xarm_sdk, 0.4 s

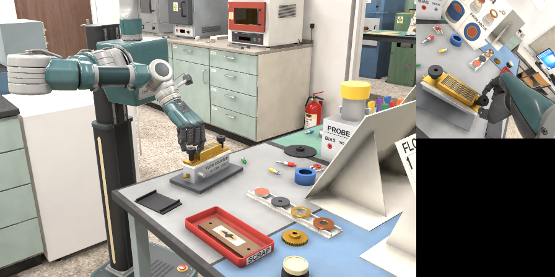R 439 -198 113, 0 0 -100, 99 -11 0, 18, tips 12 23 124, 19 67 126, 7 44 69, -10 41 62, -22 41 56. Base. Camera 1084 -1032 524, -54 77 -34, 82 57 -2
arm.set_servo_cartesian([439.1, -198.1, 112.8, -180.0, -0.1, 83.8])
arm.set_gripper_position(161)
arm.move_thumb(11.5, 22.6, 124.0)
arm.move_index(18.9, 67.1, 125.5)
arm.move_middle(6.9, 44.5, 68.8)
arm.move_ring(-10.0, 41.0, 62.4)
arm.move_little(-21.8, 40.6, 55.9)
base.move(0.0, 0.0, 0.0)

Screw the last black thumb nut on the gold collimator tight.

arm.set_servo_cartesian([439.4, -198.3, 112.9, -180.0, -0.1, 83.8])
arm.set_gripper_position(12)
arm.move_thumb(2.3, 35.1, 124.0)
arm.move_index(28.6, 54.5, 124.6)
arm.move_middle(6.9, 44.4, 68.0)
arm.move_ring(-10.0, 41.0, 62.7)
arm.move_little(-21.1, 40.6, 55.2)
